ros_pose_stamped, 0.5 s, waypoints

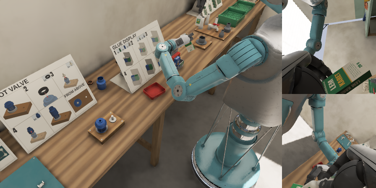R 502 -5 1148, -3 6 -100, -42 90 7, 0, tips 15 37 124, 16 55 125, 6 45 63. L 514 58 984, 49 -80 -35, 54 60 -60, 35, tips 15 -21 124, 21 -70 125, 4 -71 125. Base. Camera -232 922 1628, 58 -41 -71, -58 -82 0
right_pose: {position: {x: 0.5020, y: -0.0046, z: 1.1483}, orientation: {x: 0.216, y: -0.976, z: -0.034, w: 0.008}}
right_gripper: {position: 0.0000}
right_thumb: {thumb_x: 0.0153, thumb_y: 0.0375, thumb_z: 0.1243}
right_index: {index_x: 0.0161, index_y: 0.0554, index_z: 0.1254}
right_middle: {middle_x: 0.0065, middle_y: 0.0451, middle_z: 0.0627}
left_pose: {position: {x: 0.5136, y: 0.0583, z: 0.9838}, orientation: {x: 0.134, y: 0.812, z: -0.429, w: 0.373}}
left_gripper: {position: 0.0347}
left_thumb: {thumb_x: 0.0146, thumb_y: -0.0208, thumb_z: 0.1242}
left_index: {index_x: 0.0209, index_y: -0.0699, index_z: 0.1255}
left_middle: {middle_x: 0.0039, middle_y: -0.0711, middle_z: 0.1249}
base: {forward: 0.0000, left: 0.0000, turn_left: 0.000}

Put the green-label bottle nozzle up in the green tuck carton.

right_pose: {position: {x: 0.5020, y: -0.0046, z: 1.1488}, orientation: {x: 0.216, y: -0.976, z: -0.034, w: 0.008}}
right_thumb: {thumb_x: 0.0166, thumb_y: 0.0455, thumb_z: 0.1220}
right_index: {index_x: 0.0171, index_y: 0.0479, index_z: 0.1234}
right_middle: {middle_x: 0.0064, middle_y: 0.0450, middle_z: 0.0633}
left_pose: {position: {x: 0.5048, y: 0.0321, z: 0.9933}, orientation: {x: 0.279, y: 0.737, z: -0.396, w: 0.471}}
left_gripper: {position: 0.0199}
left_thumb: {thumb_x: 0.0154, thumb_y: -0.0339, thumb_z: 0.1214}
left_index: {index_x: 0.0210, index_y: -0.0607, index_z: 0.1233}
left_middle: {middle_x: 0.0040, middle_y: -0.0680, middle_z: 0.1240}
base: {forward: 0.0000, left: -0.0001, turn_left: 0.000}
